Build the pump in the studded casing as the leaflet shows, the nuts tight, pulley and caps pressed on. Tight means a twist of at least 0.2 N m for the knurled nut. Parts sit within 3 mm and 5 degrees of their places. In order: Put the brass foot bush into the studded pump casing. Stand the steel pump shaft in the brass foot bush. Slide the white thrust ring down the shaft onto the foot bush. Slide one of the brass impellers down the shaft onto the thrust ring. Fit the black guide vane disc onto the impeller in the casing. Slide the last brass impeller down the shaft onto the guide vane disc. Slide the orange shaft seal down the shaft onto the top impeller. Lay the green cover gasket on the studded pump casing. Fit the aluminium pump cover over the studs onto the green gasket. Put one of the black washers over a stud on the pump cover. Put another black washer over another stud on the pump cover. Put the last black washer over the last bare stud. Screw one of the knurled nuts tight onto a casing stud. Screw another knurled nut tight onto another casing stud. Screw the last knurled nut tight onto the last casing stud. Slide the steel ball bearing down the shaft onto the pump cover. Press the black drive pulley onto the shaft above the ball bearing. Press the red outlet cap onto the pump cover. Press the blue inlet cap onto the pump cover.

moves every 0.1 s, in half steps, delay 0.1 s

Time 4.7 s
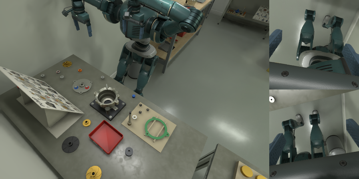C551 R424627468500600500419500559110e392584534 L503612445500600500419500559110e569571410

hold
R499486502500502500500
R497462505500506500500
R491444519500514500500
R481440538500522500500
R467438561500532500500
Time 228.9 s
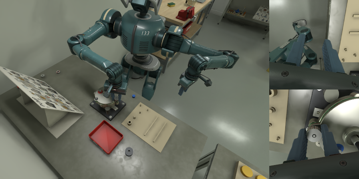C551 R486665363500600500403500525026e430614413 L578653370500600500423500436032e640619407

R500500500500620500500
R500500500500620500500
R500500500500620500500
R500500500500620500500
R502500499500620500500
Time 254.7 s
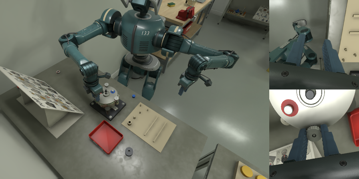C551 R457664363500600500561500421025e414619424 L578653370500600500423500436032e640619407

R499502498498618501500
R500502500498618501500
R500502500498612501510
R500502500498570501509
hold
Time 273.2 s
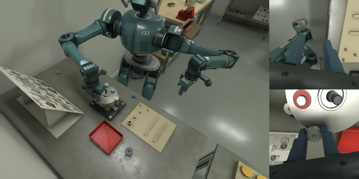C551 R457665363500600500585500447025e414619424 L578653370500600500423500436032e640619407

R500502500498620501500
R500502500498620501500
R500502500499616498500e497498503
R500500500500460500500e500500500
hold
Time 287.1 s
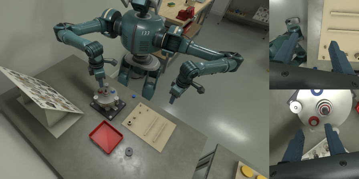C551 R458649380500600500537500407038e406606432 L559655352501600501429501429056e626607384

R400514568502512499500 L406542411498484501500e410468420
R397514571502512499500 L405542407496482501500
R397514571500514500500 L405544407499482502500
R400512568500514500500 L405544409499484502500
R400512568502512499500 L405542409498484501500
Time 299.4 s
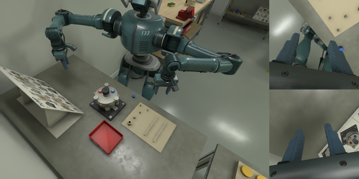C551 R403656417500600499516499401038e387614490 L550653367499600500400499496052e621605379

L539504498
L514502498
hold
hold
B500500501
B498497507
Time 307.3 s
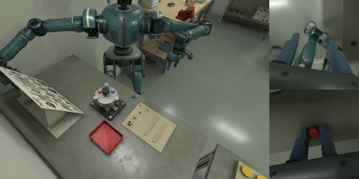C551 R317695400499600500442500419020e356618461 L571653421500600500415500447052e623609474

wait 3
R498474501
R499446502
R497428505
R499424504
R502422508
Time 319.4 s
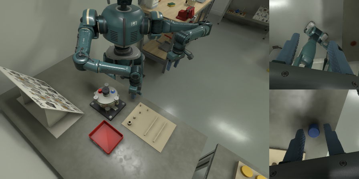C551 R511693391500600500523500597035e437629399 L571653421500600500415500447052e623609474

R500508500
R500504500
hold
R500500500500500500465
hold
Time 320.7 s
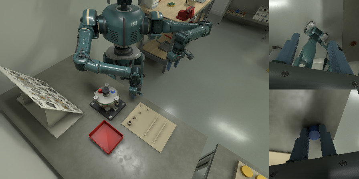C551 R511694391500600500522500597020e437630399 L571653421500600500415500447052e623609474

R475424490500482500500
R454418481501474502500
R437412475501466502500
R431410473500460500500
R428408472500456500500
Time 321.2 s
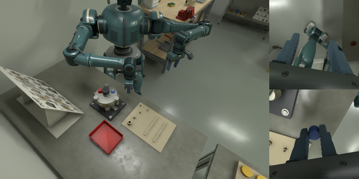C551 R498671386500600500496500600020e424617398 L571653421500600500415500447052e623609474

R428410470501456502500
R430414471501460502500
R435420474501466502500
R447442479500476500500
R460468484500484500500
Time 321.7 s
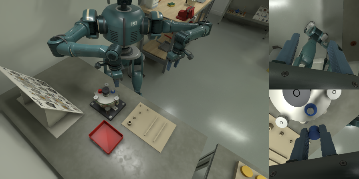C551 R482651380500600500465500594020e412609400 L571653421500600500415500447052e623609474

R477502490501490502500
R490524494501492502500
R498526499
hold
hold
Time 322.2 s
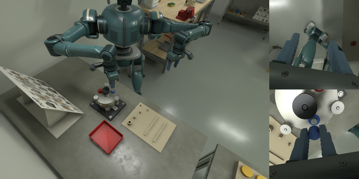C551 R478653378500600500458500591020e408609402 L571653421500600500415500447052e623609474

hold
R500518500
R498534499
R498540499
R500534500
R500520500
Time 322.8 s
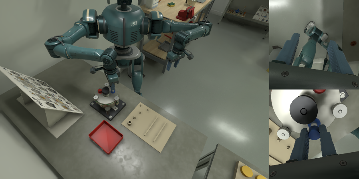C551 R478659378500600500458500591020e407613402 L571653421500600500415500447052e623609474

hold
hold
hold
R500502500
R500506500
R500510500
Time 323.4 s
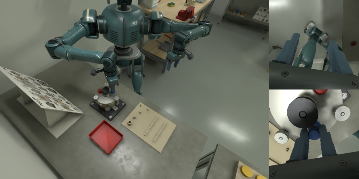C551 R478661378500600500458500591020e407613402 L571653421500600500415500447052e623609474

R500512500
R500512500
R500510500
R500512500
R500512500
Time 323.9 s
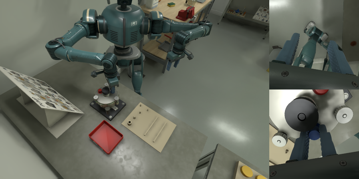C551 R478664378500600500458500591020e407614402 L571653421500600500415500447052e623609474

R500512500
R500510500
R500514500
R500518500
R498520501
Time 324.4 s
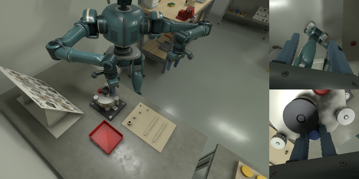C551 R478665378500600500458500591020e407615402 L571653421500600500415500447052e623609474

R498526501
R498528501
R499500498500500500500
hold
R499498498500500500500
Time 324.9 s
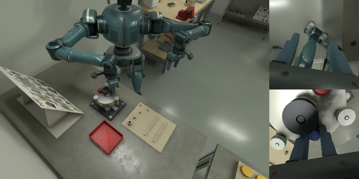C551 R478665378500600500458500591020e407616402 L571654421500600500415500447052e623610474

hold
hold
hold
R500496500
R498494501
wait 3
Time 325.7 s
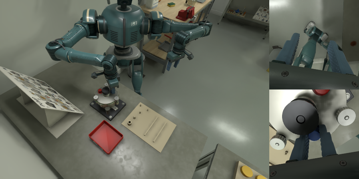C551 R478665378500600500458500591020e407616402 L571653421500600500415500447052e623609474

hold
hold
R500500500
hold
hold
hold
R500500500500500500511
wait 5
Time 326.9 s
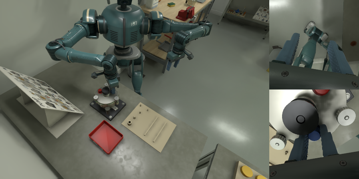C551 R478665378500600500458500591031e407616402 L571653421500600500415500447052e623609474

hold
hold
R498466501
R498432501500500500519
R497416503
R488420507500502500500
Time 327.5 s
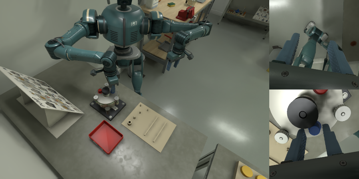C551 R478656378500600499458501591039e407610402 L571653421500600500415500447052e623609474

R464442520501506502500
R437468534502508501500
R409486547502510499500
R391492556500514500500
R380494563500516500500
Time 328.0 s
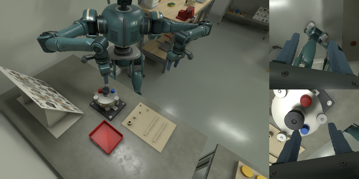C551 R463645386500600500464500593050e390608410 L571653421500600500415500447052e623609474

R383494565502516499500
R383496565502514501500
R386496562502514501500
R406496550502510501500
R429498538501506502500
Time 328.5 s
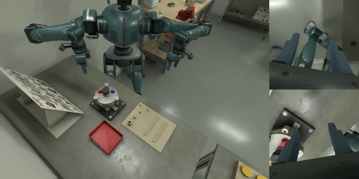C551 R432644402500600500477500597050e366610435 L571653421500600500415500447052e623609474

R464500520
R488500507
R498500501502500499500
hold
hold
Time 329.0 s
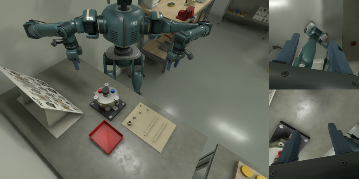C551 R426644405500600500479500598050e363611440 L571653421500600500415500447052e623609474

hold
hold
hold
hold
hold
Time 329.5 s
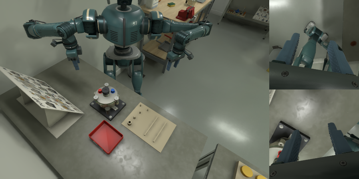C551 R426644405500600500479500598050e363611440 L571653421500600500415500447052e623609474

hold
hold
hold
hold
hold
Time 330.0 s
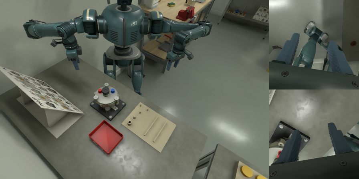C551 R426644405500600500479500598050e363611440 L571653421500600500415500447052e623609474

done
